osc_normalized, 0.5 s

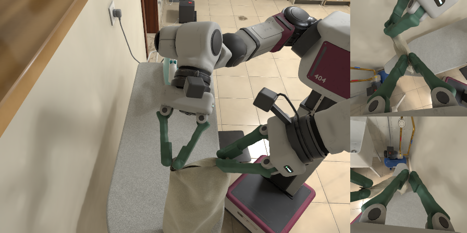R 709 -78 1280, 69 41 -60, 49 -87 -3, 2. L 637 -22 1267, 46 -60 -66, -80 -60 -1, 2. Camera 858 88 1642, -45 -49 -75, -74 68 0

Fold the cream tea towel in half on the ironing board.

[-0.273, -0.314, -0.147, -0.141, 0.162, 0.132, 1.00, -0.237, -0.275, -0.146, 0.099, 0.144, -0.020, 1.00]
